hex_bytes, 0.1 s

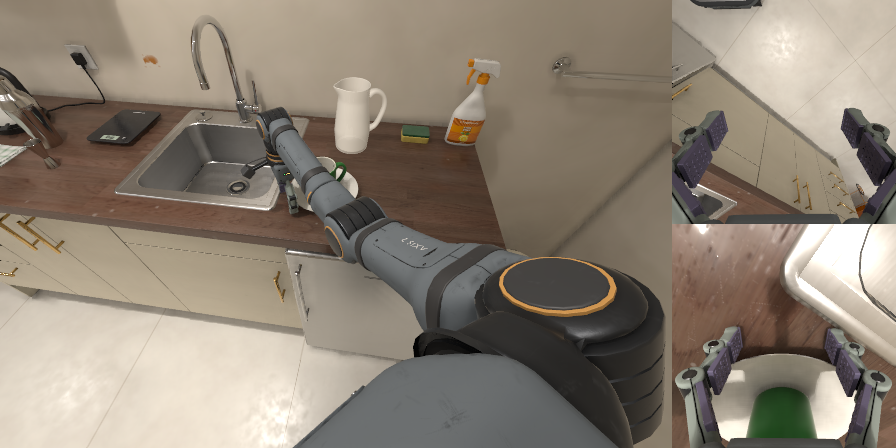R -134 557 568, 0 100 1, -41 0 91, 82. L -478 318 1, 0 100 0, -80 0 -60, 106. Camera 574, 0 76 65, 100 0 0

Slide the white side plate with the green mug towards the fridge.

7F480181280080080039F800800800800800800000
